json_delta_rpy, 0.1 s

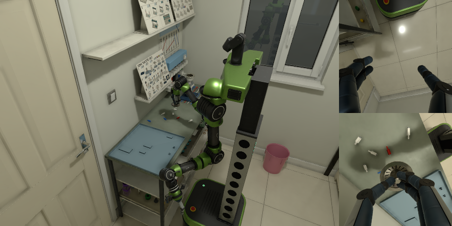R 522 -271 983, -1 2 -100, -87 49 2, 2, tips 0 -9 145, 12 11 146, -12 9 147. L 162 477 752, 0 0 -100, -94 34 0, 98, tips 0 58 146, 12 -57 147, -12 -57 147. Base. Camera -173 1217 1980, 37 -74 -56, -89 -45 0

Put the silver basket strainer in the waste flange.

{"right": {"position": {"x": 3.5, "y": -29.0, "z": 7.5}, "rotation": {"roll": 0.2, "pitch": 0.0, "yaw": -3.2}, "grip": 0.00}, "left": {"grip": 0.78}}
